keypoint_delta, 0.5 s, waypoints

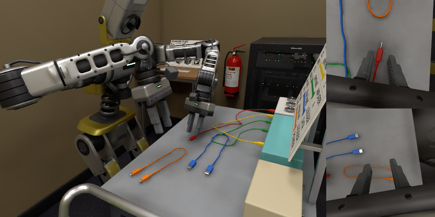R -7 264 547, 25 96 -15, -51 0 -86, 36. L 106 405 785, -24 94 -24, -71 0 71, 28. Base. Camera 1292, -1 37 93, 100 3 0

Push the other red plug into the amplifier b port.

R500500500 L501514501499500499500500499 B500500500
